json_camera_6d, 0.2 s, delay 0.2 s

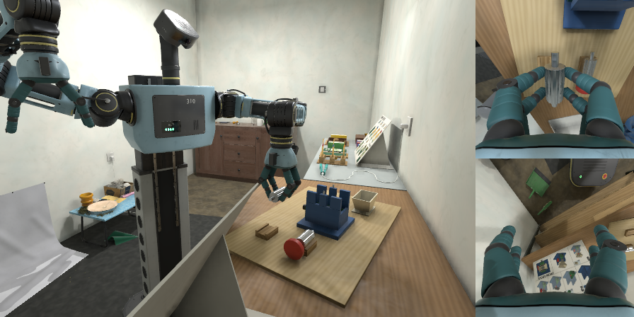R -380 -73 554, 0 97 24, 79 -15 60, 112, tips 19 -66 131, 19 66 131, -19 66 131, -19 -66 131. L 118 98 763, 1 97 23, 77 14 -62, 23, tips 18 19 131, 19 -20 131, -19 -20 131, -19 19 130. Base. Camera 416, 0 -97 -24
{"right": {"position": [-0.380, -0.073, 0.554], "rotation": [-0.614, -0.188, 0.767, 0.790, -0.147, 0.596], "gripper": 0.112, "thumb": [0.019, -0.066, 0.131], "index": [0.019, 0.066, 0.131], "middle": [-0.019, 0.066, 0.131], "ring": [-0.019, -0.066, 0.131]}, "left": {"position": [0.118, 0.098, 0.763], "rotation": [0.636, -0.185, 0.750, 0.772, 0.145, -0.619], "gripper": 0.023, "thumb": [0.018, 0.019, 0.131], "index": [0.019, -0.020, 0.131], "middle": [-0.019, -0.020, 0.131], "ring": [-0.019, 0.019, 0.130]}, "base": [0.000, 0.000, 0.000]}

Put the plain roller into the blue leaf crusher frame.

{"right": {"position": [-0.380, -0.073, 0.554], "rotation": [-0.613, -0.189, 0.767, 0.790, -0.148, 0.595], "gripper": 0.112, "thumb": [0.019, -0.066, 0.131], "index": [0.019, 0.066, 0.131], "middle": [-0.019, 0.066, 0.131], "ring": [-0.019, -0.066, 0.131]}, "left": {"position": [0.184, 0.073, 0.761], "rotation": [0.636, -0.183, 0.749, 0.771, 0.145, -0.620], "gripper": 0.008, "thumb": [0.018, -0.002, 0.121], "index": [0.019, 0.012, 0.115], "middle": [-0.019, 0.010, 0.116], "ring": [-0.019, -0.010, 0.115]}, "base": [0.000, 0.000, 0.000]}
